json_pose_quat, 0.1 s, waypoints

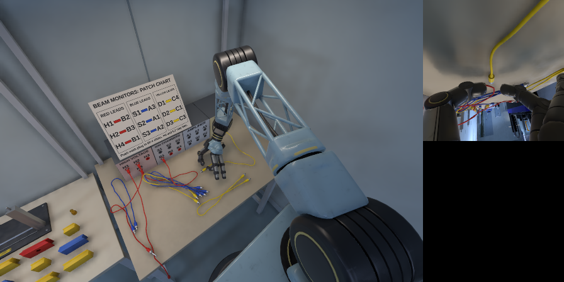R 645 -148 31, -15 61 -78, -99 -4 16, 25, tips 0 -25 157, 30 125 157, 0 23 160, -30 125 156. Camera 142 217 952, 51 -42 -75, -64 -77 0
{"arm": {"position": [0.645, -0.148, 0.031], "rotation": [0.169, -0.660, 0.674, 0.286], "gripper": 0.025, "thumb": [0.000, -0.025, 0.157], "index": [0.030, 0.125, 0.157], "middle": [0.000, 0.023, 0.160], "ring": [-0.030, 0.125, 0.156]}}

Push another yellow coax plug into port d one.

{"arm": {"position": [0.644, -0.146, 0.010], "rotation": [0.178, -0.657, 0.672, 0.292], "gripper": 0.026}}
